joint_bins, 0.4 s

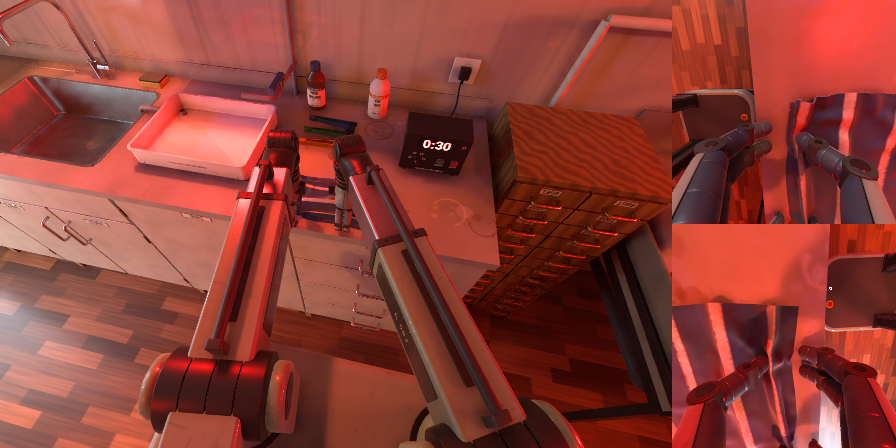R joints -29 90 132 1 -91 -151, 527 97 918, -3 0 -100, -100 -1 3, 31, tips 0 -25 146, 12 24 147, -12 24 147. L joints 9 90 54 0 -92 167, 512 241 920, -3 0 -100, 100 -7 -3, 25, tips 0 22 145, 12 -21 147, -12 -20 147. Torso joints 655. Camera 30 16 1615, 56 12 -82, 21 -98 0

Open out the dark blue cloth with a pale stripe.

128 129 128 128 127 128 70 128 128 128 128 128 128 128 128 128 129 130 128 128 126 127 54 128 128 128 128 128 128 128 128 128 128
